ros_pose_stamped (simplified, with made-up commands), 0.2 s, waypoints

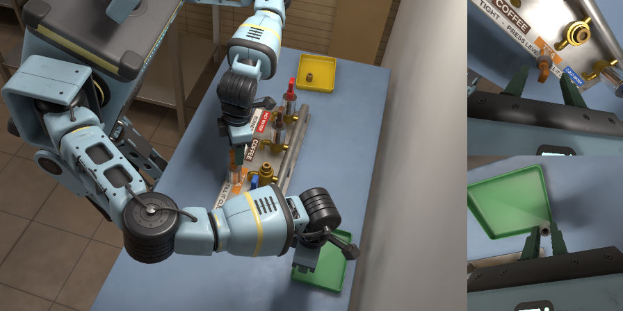R 605 -318 75, 0 0 -100, -6 -100 0, 19. L 385 -85 124, -1 0 -100, 46 -89 0, 56. Base. Camera 573 -822 1033, -16 61 -77, 97 26 0
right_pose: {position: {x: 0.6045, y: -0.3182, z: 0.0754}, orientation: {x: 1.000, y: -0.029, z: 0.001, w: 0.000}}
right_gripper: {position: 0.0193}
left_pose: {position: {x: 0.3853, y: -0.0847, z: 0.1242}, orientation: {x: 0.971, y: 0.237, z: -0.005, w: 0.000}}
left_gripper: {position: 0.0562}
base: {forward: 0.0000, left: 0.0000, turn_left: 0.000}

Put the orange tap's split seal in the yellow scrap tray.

right_pose: {position: {x: 0.6046, y: -0.3183, z: 0.0752}, orientation: {x: 1.000, y: -0.029, z: 0.001, w: 0.000}}
right_gripper: {position: 0.0094}
left_pose: {position: {x: 0.4125, y: -0.0860, z: 0.1478}, orientation: {x: 0.971, y: 0.238, z: -0.006, w: 0.000}}
